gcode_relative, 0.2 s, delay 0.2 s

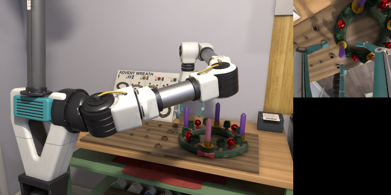R 588 -327 990, 0 -1 -100, -81 -59 0, 105, tips 0 -60 200, 51 29 200, -51 29 200. Base. Camera -542 -605 1371, 89 38 -25, 39 -92 -1

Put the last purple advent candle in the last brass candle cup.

G91 G1 X-0.2 Y0.3 Z13.5 A0.0 B0.0 C0.0 S109.9
